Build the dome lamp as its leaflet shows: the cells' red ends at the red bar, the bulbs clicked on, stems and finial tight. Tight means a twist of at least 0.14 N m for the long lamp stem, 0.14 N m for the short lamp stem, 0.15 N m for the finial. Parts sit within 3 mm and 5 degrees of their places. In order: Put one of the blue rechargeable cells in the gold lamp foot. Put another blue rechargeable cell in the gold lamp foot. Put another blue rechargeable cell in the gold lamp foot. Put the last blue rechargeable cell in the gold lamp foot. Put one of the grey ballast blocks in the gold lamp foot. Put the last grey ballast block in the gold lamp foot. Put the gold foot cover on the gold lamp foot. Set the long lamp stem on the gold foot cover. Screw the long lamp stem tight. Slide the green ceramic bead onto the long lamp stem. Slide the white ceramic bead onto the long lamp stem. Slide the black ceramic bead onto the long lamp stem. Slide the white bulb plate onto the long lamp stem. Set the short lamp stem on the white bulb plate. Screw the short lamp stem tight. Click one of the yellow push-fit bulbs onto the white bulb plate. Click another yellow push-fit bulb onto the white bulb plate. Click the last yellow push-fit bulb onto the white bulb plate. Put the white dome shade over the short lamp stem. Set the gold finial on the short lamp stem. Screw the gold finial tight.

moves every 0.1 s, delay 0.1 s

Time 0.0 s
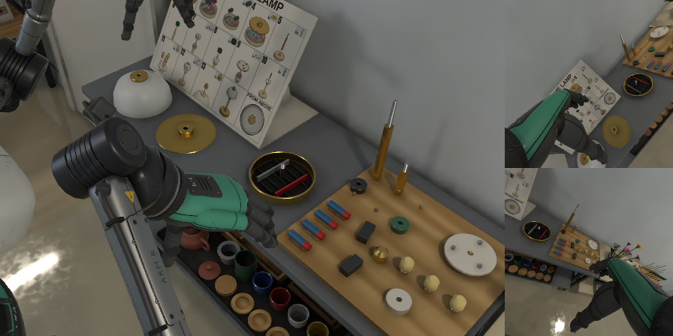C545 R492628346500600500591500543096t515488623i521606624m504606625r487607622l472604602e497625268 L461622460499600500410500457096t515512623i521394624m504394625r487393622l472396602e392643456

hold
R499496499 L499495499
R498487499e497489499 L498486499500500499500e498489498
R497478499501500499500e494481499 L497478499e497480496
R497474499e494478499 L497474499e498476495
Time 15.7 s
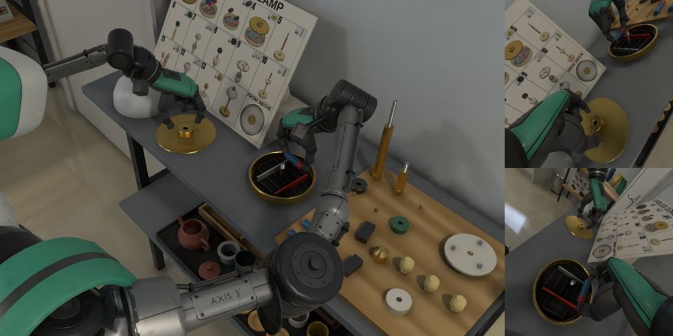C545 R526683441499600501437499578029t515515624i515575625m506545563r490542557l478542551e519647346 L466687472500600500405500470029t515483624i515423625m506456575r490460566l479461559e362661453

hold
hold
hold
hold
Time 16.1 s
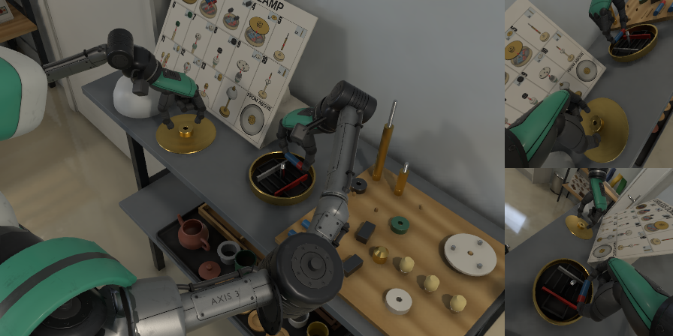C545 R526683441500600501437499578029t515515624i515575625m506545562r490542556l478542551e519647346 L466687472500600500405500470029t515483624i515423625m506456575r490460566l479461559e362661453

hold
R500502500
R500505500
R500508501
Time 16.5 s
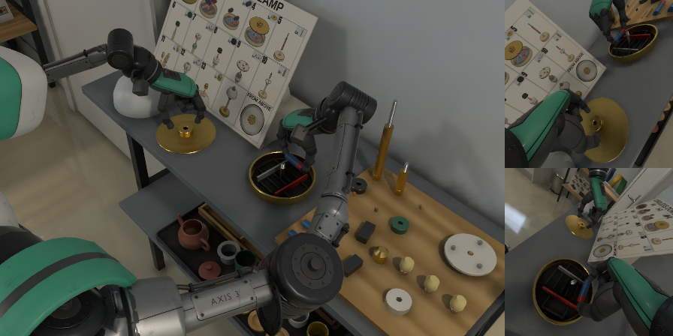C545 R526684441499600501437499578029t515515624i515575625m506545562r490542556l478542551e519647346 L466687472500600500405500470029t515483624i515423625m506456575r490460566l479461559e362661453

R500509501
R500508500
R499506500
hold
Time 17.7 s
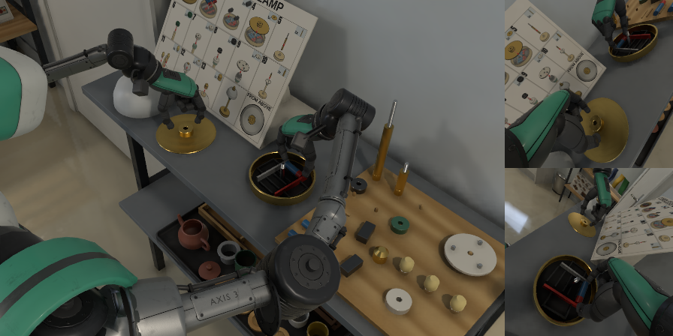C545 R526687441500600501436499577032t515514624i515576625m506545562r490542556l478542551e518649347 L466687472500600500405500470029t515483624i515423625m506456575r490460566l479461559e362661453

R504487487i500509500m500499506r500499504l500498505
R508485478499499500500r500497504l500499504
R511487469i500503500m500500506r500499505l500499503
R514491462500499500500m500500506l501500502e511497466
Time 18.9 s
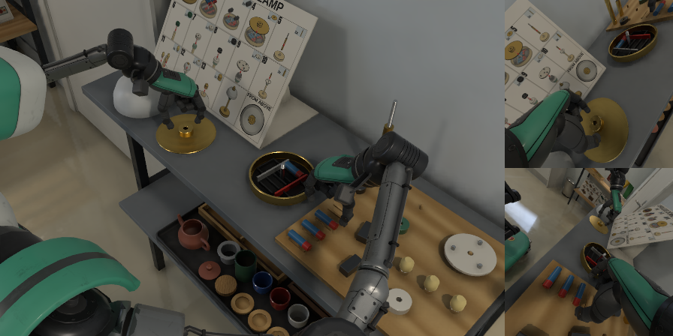C545 R539683406500600500432500574042t515508624i515585625m506544574r490540566l478540559e525648317 L466687472500600500405500470029t515483624i515423625m506456575r490460566l479461559e362661453

hold
hold
hold
hold
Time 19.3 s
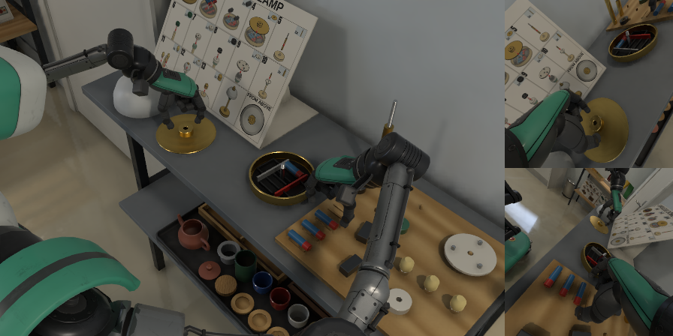C545 R539683406500600500432500574042t515508624i515585625m506544574r490540566l478540560e525648317 L466687472500600500405500470029t515483624i515423625m506456575r490460566l479461559e362661453

hold
R500502500t500505500i500495500
R500505500
R501509500
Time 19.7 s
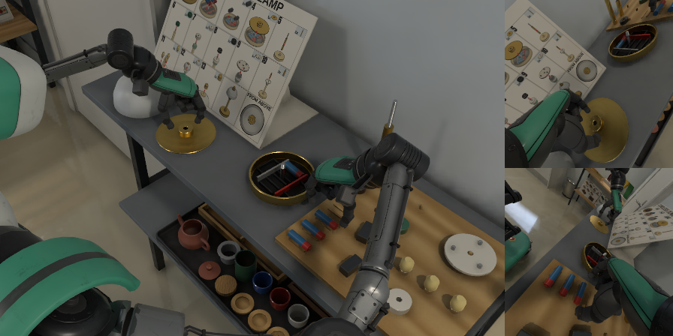C545 R539684406500600500432500574039t515510624i515583626m506544574r490540566l478540560e525648317 L466687472500600500405500470029t515483624i515423625m506456575r490460566l479461559e362661453

R501510501t500504500i500495500
R500509501501501499500i500495500
R500506500t500503500i500495500
R500503499500500500500t500504500i500495500
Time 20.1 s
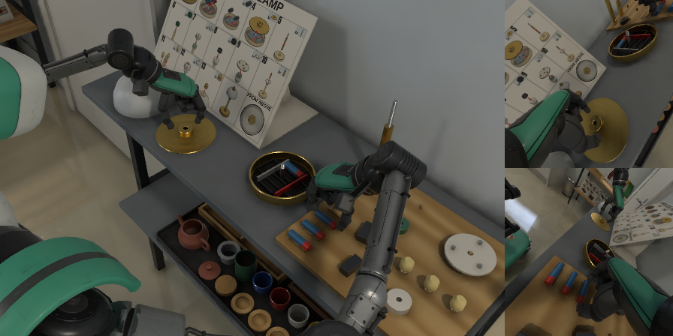C545 R540688407501600500433500574031t515514624i515577626m506544574r490540566l478540560e525650316 L466687472500600500405500470029t515483624i515423625m506456575r490460566l479461559e362661453

Rt500499500i500499500
Rt500504500i500495500r500500499
Rt501508499i501491498m500500497r500500497l500500498
Rt501512499i501488498l501500497
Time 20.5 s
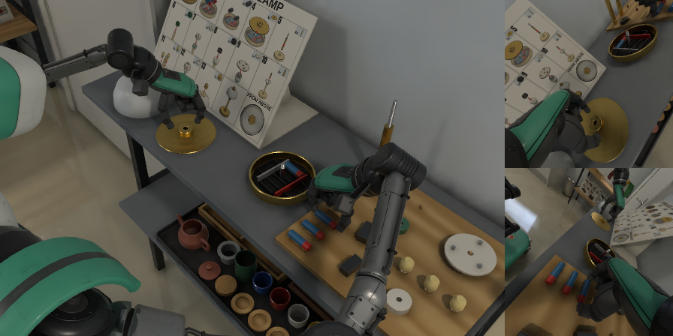C545 R540688407500600500433500574030t515515624i515576626m506544574r490540566l478540560e524650317 L466687472500600500405500470029t515483624i515423625m506456575r490460566l479461559e362661453

R500499500m500500497r500500497
R500497500t501512498i501488498m500500497r500500497l501501498
R500494500m500500497r500500497l501500498
R496491503m500500497r500500497l500500498
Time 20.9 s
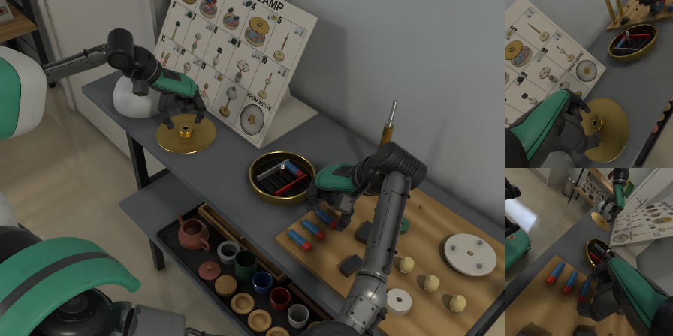C545 R540687407500600500433500574029t515516624i515575625m506544569r490540561l479540556e525650317 L466687472500600500405500470029t515483624i515423625m506456575r490460566l479461559e362661453

R491489508500501500500m500500497r500500497l500500498
R483490515e501496507
R477491522500502500500m500500497r500501497l500501498
R471493527500502500500
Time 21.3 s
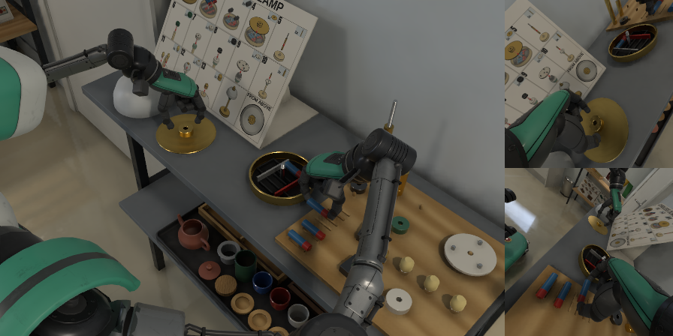C545 R534684411500600500434500575029t515516624i515575625m506544567r490540559l479540554e525649319 L466687472500600500405500470029t515483624i515423625m506456575r490460566l479461559e362661453

R467495530500502500500m500500497l500501498
R466498531501502500500
R468500529501502500500m500501498r499501499l500501498
R475501523500502500500
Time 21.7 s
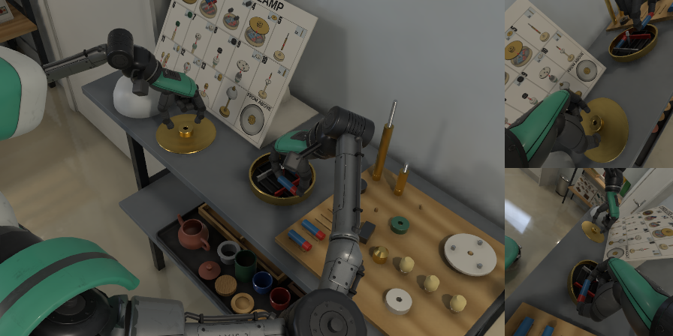C545 R519682426500600500436500577029t515516624i515575625m506544563r490541557l478542552e523650329 L466687472500600500405500470029t515483624i515423625m506456575r490460566l479461559e362661453

R482503516e498499512
R490504509501501500500r500502499
R495504504
R498503501
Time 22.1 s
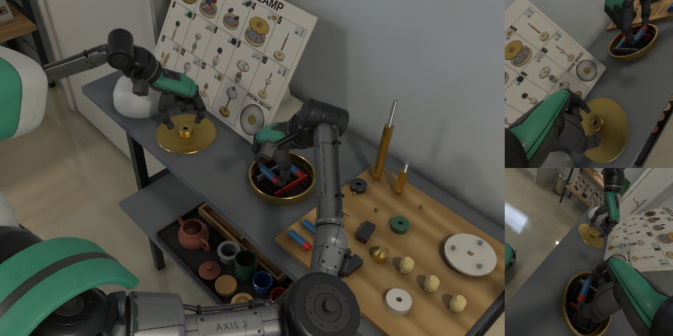C545 R514684431500600500438500578029t515516624i515575625m506545563r490543556l478542551e522650333 L466687472500600500405500470029t515483624i515423625m506456575r490460566l479461559e362661453

hold
hold
hold
hold
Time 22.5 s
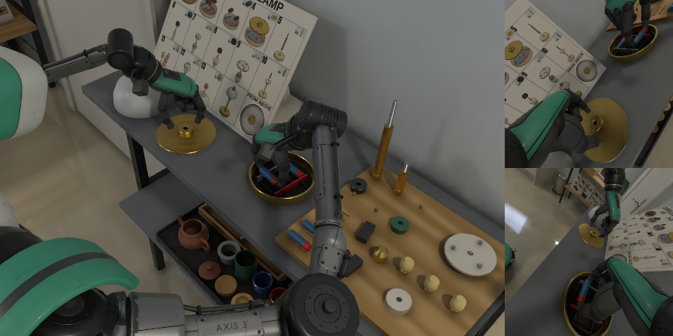C545 R513684431500600500438500578029t515516624i515575625m506545563r490543556l478542550e522651333 L466687472500600500405500470029t515483624i515423625m506456575r490460566l479461559e362661453

hold
hold
R500502499
R500504499
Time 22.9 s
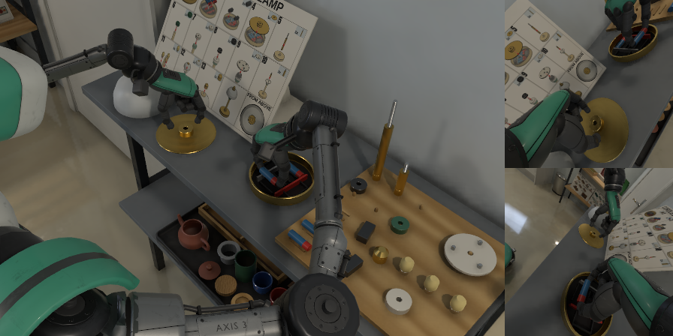C545 R513684431500600500438500578029t515516624i515575625m506545563r490543556l478542550e522651333 L466687472500600500405500470029t515483624i515423625m506456575r490460566l479461559e362661453

R500506499
R501506500500499500500
R500506500
R499504500t500512498
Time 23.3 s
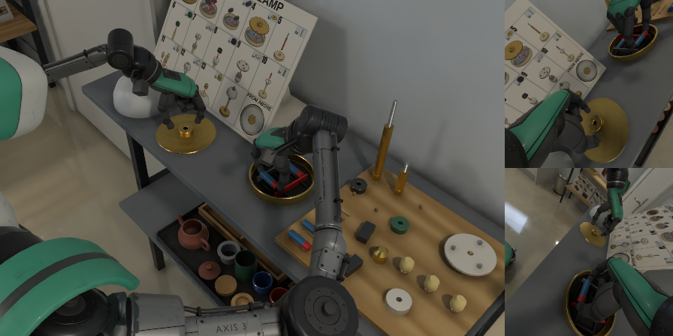C545 R514687431500600500437500578029t515516624i515575625m506545563r490543556l478542550e522652333 L466687472500600500405500470029t515483624i515423625m506456575r490460566l479461559e362661453

hold
R500500500
hold
hold
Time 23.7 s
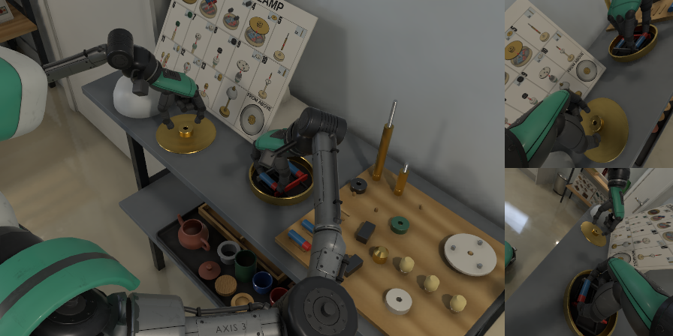C545 R514688431500600500437500578029t515516624i515575625m506545563r490543556l478542550e522652333 L466687472500600500405500470029t515483624i515423625m506456575r490460566l479461559e362661453

Rt500509499i501491499
R500499499500499500500t500503500i500497500
R500499499500498500500t500499500i500501500
Rt500499500i500501500
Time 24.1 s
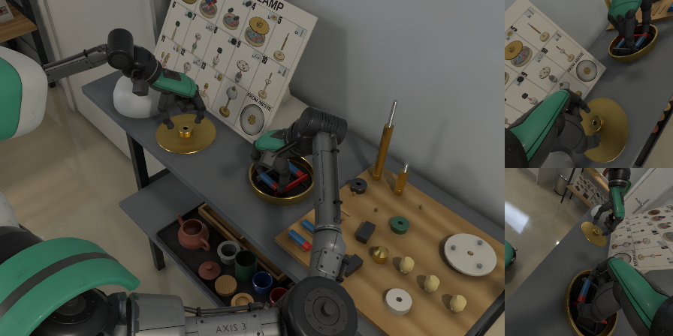C545 R514688431500600500436500577030t515515624i515576625m506545563r490543556l478542550e522652333 L466687472500600500405500470029t515483624i515423625m506456575r490460566l479461559e362661453

R501497498500499500500t500498500i500502500
R503494495t500497500i500504500m500500501r500499501l500500501
R507492488t500493500i500508500m500499505r500498504l500498504
R512492480500499500500t500495500i500507500m500499506l501497504
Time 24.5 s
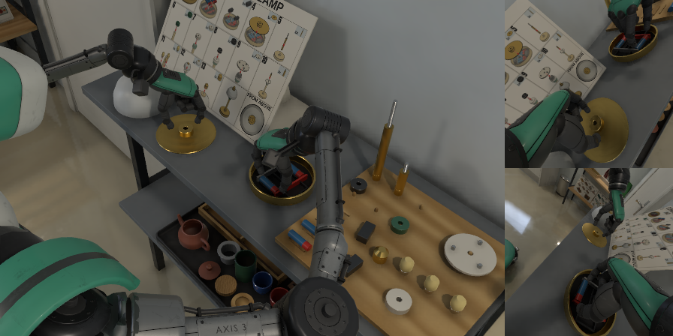C545 R515686429500600500435500576034t515513624i515579625m506545563r490543556l478542551e522652332 L466687472500600500405500470029t515483624i515423625m506456575r490460566l479461559e362661453

R518493472m500500506r500498506l500499503
R522495466499499500500m500500506r500499504l501498503
R524496462m500500505r500500504l501498503
R524498462500498500500m500500504r500501503e502493469
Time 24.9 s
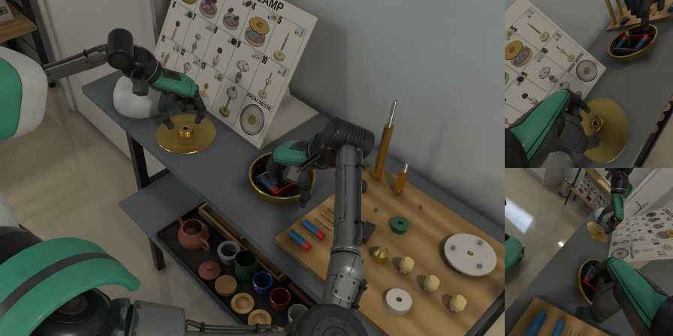C545 R523684416501600500434500575041t515509624i515585625m506544571r490540562l478539556e524651322 L466687472500600500405500470029t515483624i515423625m506456575r490460566l479461559e362661453

R522498466m500500502r500500502l500500502
R518499472499499500500r500500502
R512500480
R508499488r500499501l500501501
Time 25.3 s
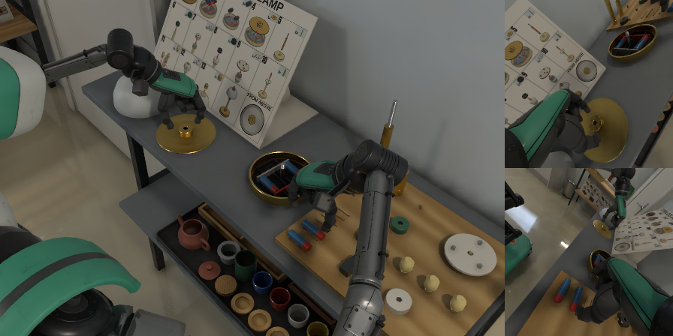C545 R532683402501600500433500574041t515508624i515585625m506544574r490541565l478538558e525648310 L466687472500600500405500470029t515483624i515423625m506456575r490460566l479461559e362661453

R504499494
R501500498l500501501
hold
hold
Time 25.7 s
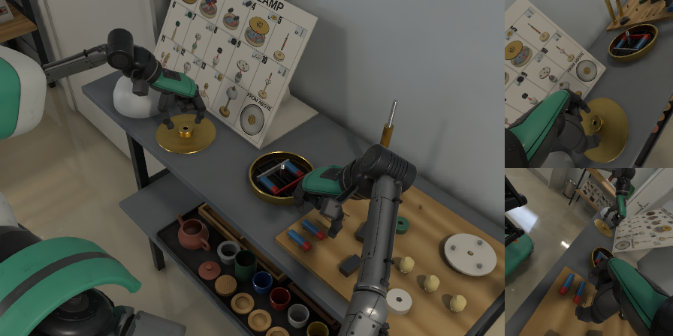C545 R533683400501600500433501574041t515508624i515585625m506544574r490540566l478539559e525648308 L466687472500600500405500470029t515483624i515423625m506456575r490460566l479461559e362661453

hold
Rl501500500
hold
hold
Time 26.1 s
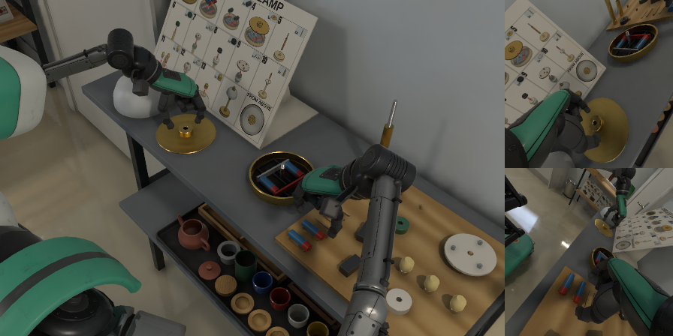C545 R533683400501600500433501574041t515508624i515585625m506544574r490540566l479539559e525648308 L466687472500600500405500470029t515483624i515423625m506456575r490460566l479461559e362661453

R500502500500499501500t500505500i500495500
R500505500
R500508500t500505500i500495500
R499510500t500504500i500495500
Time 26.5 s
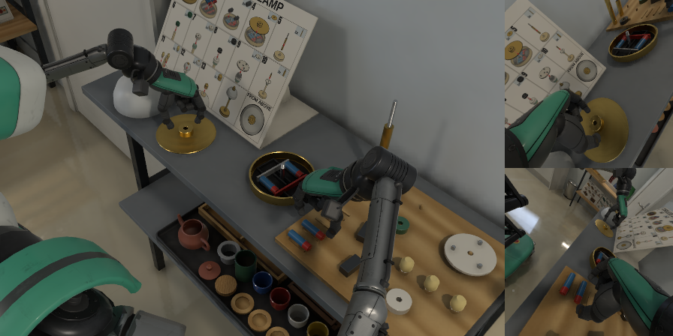C545 R533685400500600500432500573034t515513624i515580625m506544574r490540566l479539559e524648308 L466687472500600500405500470029t515483624i515423625m506456575r490460566l479461559e362661453

R499509500501500500500t500504500i500495500
R500506501i500495500
Rt500504500i501500500
Rt500502500i500497500
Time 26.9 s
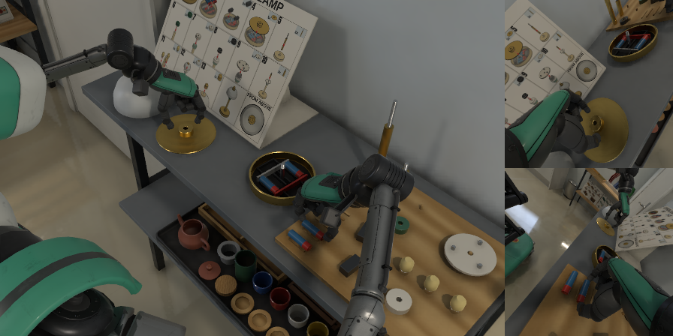C545 R533688401500600501432499573030t515515624i515577626m506544574r490540566l479539559e524649308 L466687472500600500405500470029t515483624i515423625m506456575r490460566l479461559e362661453

Rt501507499i501492499m500500498r500501498l500500499
Rt501511499i501487498m500500497r500500497l500500497
R500497500i501488498m500500497
R499493501t501512499i501487498m500500497r500500497
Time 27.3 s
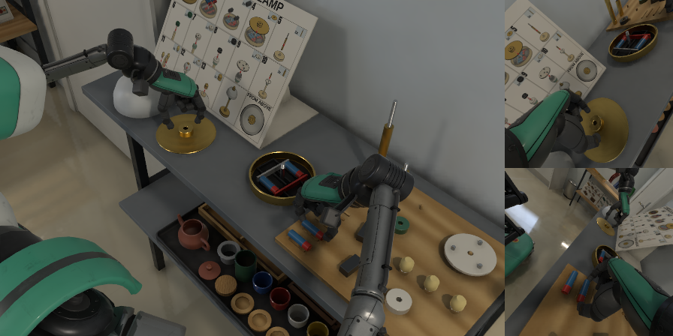C545 R533688401500600500432500573029t515516624i515576625m506544572r490540564l479539557e524649308 L466687472500600500405500470029t515483624i515423625m506456575r490460566l479461559e362661453

R498488506i501488498m500500497r500500497l501501498
R496484514500501500500m500500497l501501498
R493482525m500500497r500500497l501501498
R491482535500502500500m500500497l500500498
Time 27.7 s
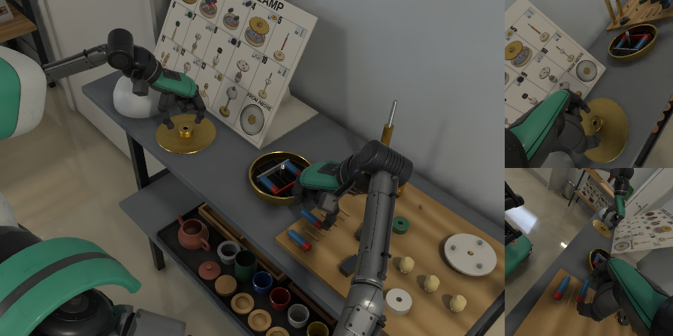C545 R532682405500600500433499574029t515516625i515575625m506544568r490540561l479540555e525649311 L466687472500600500405500470029t515483624i515423625m506456575r490460566l479461559e362661453

R489483542500502500500e500494538
R488484545500502499500m500500497r500501497l500500498
R487486545500503499500
R488489542
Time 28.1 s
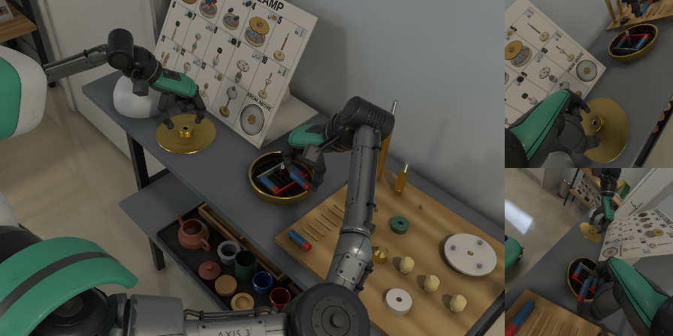C545 R527676423500600500435500576029t515516625i515575625m506544565r490540558l479540553e524647328 L466687472500600500405500470029t515483624i515423625m506456575r490460566l479461559e362661453

R490499535501502500500m500501498r499501499l500501499
R493510527501502500500
R496519516
R498523507r500502499
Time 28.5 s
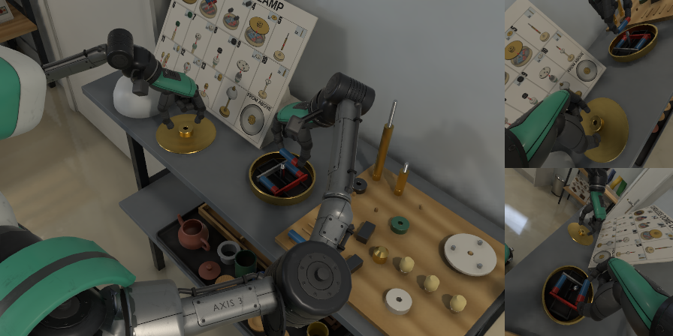C545 R523678438499600500437500578029t515516625i515575625m506545562r490541556l478541551e520646343 L466687472500600500405500470029t515483624i515423625m506456575r490460566l479461559e362661453

R499519502
R499512500
R500505499
hold
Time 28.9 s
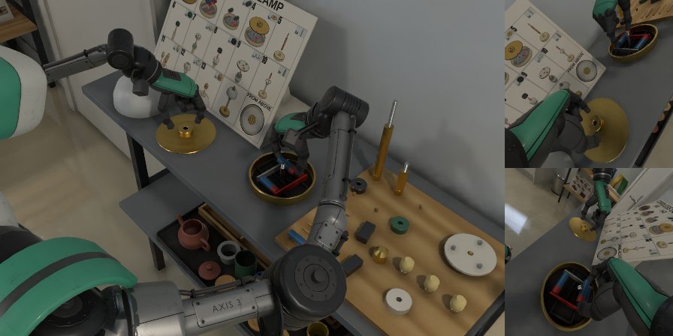C545 R523684439499600500437499578029t515516625i515575625m506545562r490543556l478541551e519649343 L466687472500600500405500470029t515483624i515423625m506456575r490460566l479461559e362661453

hold
hold
hold
hold
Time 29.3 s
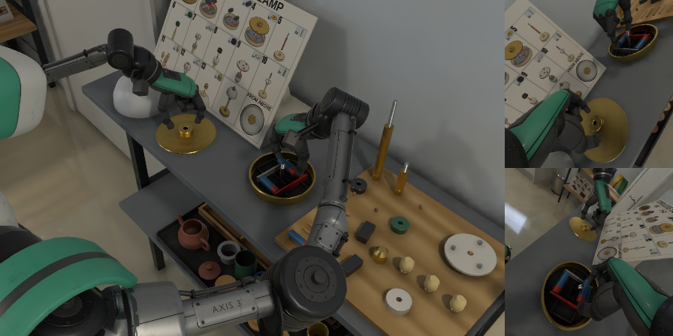C545 R523684438499600500437499578029t515516625i515575625m506545562r490543556l478541551e519649343 L466687472500600500405500470029t515483624i515423625m506456575r490460566l479461559e362661453

hold
R500501500
R500503500
R500506500500499500500
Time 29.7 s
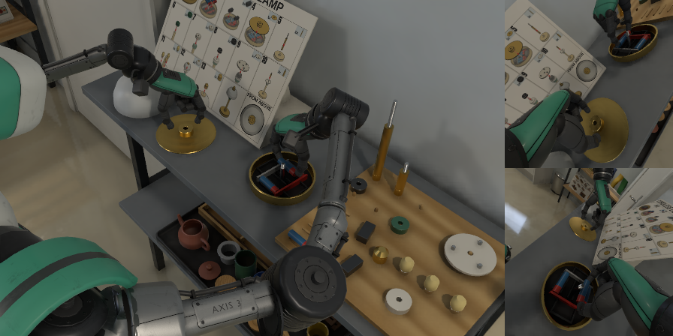C545 R523685438499600500437499578029t515516625i515575625m506545562r490543556l478541551e519649343 L466687472500600500405500470029t515483624i515423625m506456575r490460566l479461559e362661453

R500507500
R500505500
R500503500
hold
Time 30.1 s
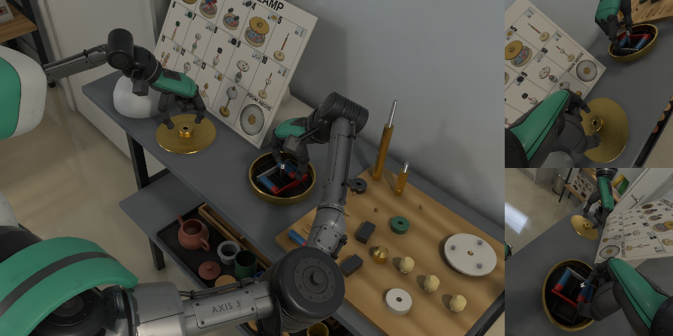C545 R523687439499600500436499577029t515516625i515575625m506545562r490543556l478541551e519650343 L466687472500600500405500470029t515483624i515423625m506456575r490460566l479461559e362661453

hold
hold
R500500499500499500500t500506499i500494499
Rt500499500i500499500
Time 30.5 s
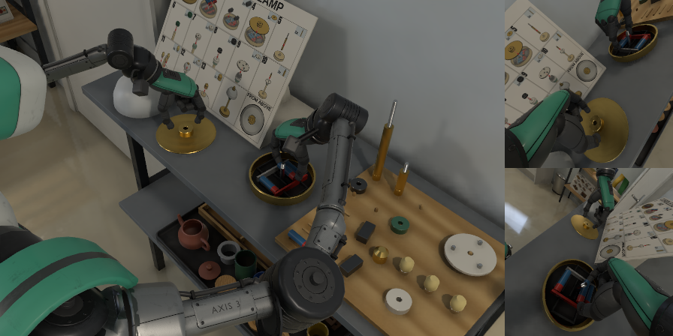C545 R523688438499600500436499577029t515516625i515575625m506545562r490543556l478541551e519650343 L466687472500600500405500470029t515483624i515423625m506456575r490460566l479461559e362661453

R500499500500498500500i500501500
R500498500t500499500i500502500
R500493499t500499500i500503500e502494499
R500487497t500495500i500507500m500499504r500498504l500499502
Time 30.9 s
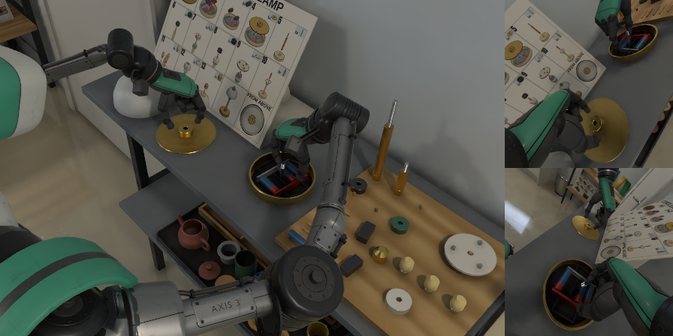C545 R523687438499600500435499576032t515514625i515577625m506545562r490543556l478541551e519649343 L466687472500600500405500470029t515483624i515423625m506456575r490460566l479461559e362661453

R500478491t500494500i500508500m500499506l500498505
R501472483m500501507r500498507
R502474472500499500500m500500506
R502483462m500500506l501500502
